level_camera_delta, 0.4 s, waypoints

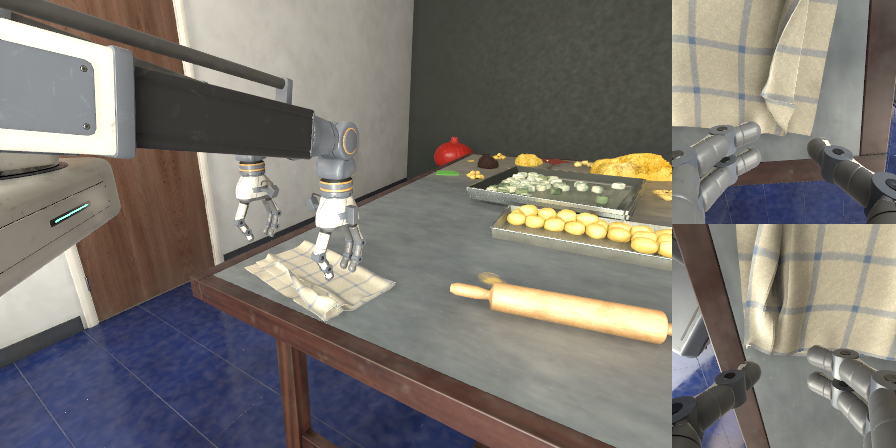R -3 311 617, 0 100 0, 69 0 72, 36, tips 0 -27 146, 12 26 146, -12 26 147. L -200 309 818, 0 100 1, -69 1 -72, 36, tips 0 27 146, 12 -26 147, -12 -26 147. Camera 404, -1 34 94, 100 3 0

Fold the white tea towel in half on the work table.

R495500516504515498501t500500500i500500500m500500500 L498500498500501500500t500500500i500500500m500500500
